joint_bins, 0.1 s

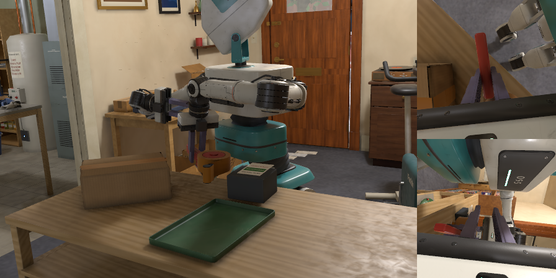R joints 46 59 -43 125 -32 65 -151, 252 -46 213, -43 89 -15, 2 17 98, 30. L joints 101 38 -90 126 -77 76 -19, 325 54 76, -4 -25 -97, -96 27 -3, 22. Torso joints 309. Base. Camera 1144 1340 517, -55 -80 -24, -82 57 -6

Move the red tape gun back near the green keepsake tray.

142 120 125 136 118 113 145 59 131 147 134 128 134 127 99 1 127 128 128 128
